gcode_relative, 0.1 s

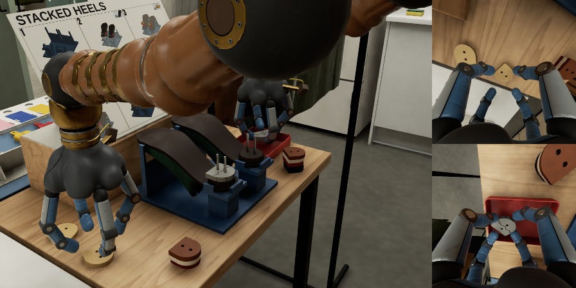R 476 -494 44, -1 -14 -99, 75 66 -10, 47, tips 0 -31 178, 39 0 177, 1 36 180, -34 0 175. L 551 72 54, 0 1 -100, -44 -90 -1, 62, tips 0 41 179, 41 0 179, 0 -41 179, -41 0 179. Camera 59 504 529, 45 -78 -44, -87 -49 -1

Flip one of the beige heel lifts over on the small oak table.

T1 G91 G1 X-0.3 Y-0.1 Z-3.9 A0.0 B0.0 C0.0 S31.7
